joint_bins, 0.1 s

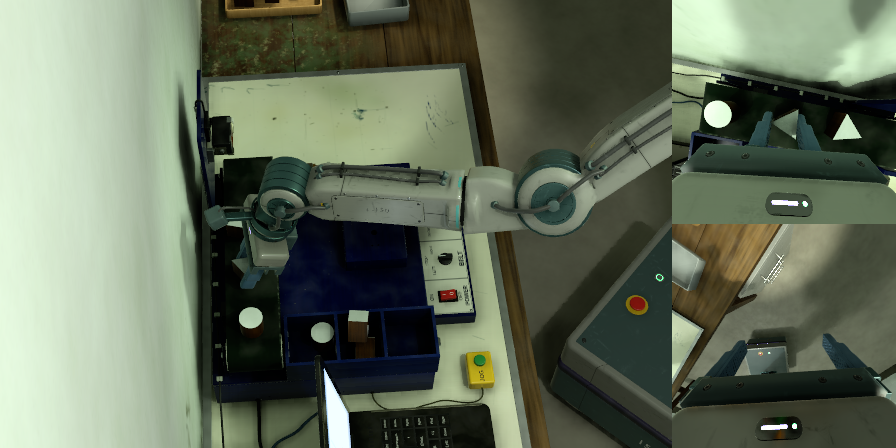R joints 48 0 68 0 -116 0, 725 -239 1085, 0 0 -100, 0 -100 0, 110. L joints 31 45 42 30 -65 22, 580 784 923, 21 27 -94, 79 -62 0, 33. Torso joints 917. Camera -93 1339 2386, 36 -41 -84, -75 -66 0

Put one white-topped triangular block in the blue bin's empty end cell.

128 128 129 128 128 128 255 128 128 128 128 128 128 69 135
